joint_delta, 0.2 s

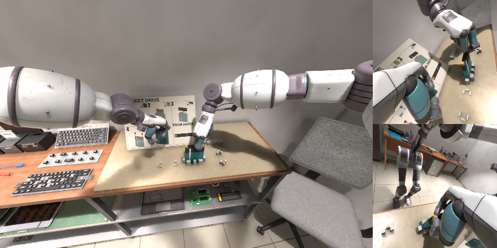R joints 127 53 -116 104 133 -72 -91, 589 -207 132, -1 -2 -100, -61 79 -1, 0, tips 24 44 132, 27 71 135, 9 56 79. L joints 137 34 -126 112 -99 28 -149, 675 -10 144, 0 0 -100, -60 80 0, 13, tips 24 -34 133, 26 -82 135, 9 -54 93. Torso joints 472. Camera 204 -23 587, 77 -21 -61, -26 -97 0

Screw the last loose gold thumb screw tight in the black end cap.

R538567462567459671726500t501507497i501493497m500499500 L503501501501502501498501i500499500m500500500 T499
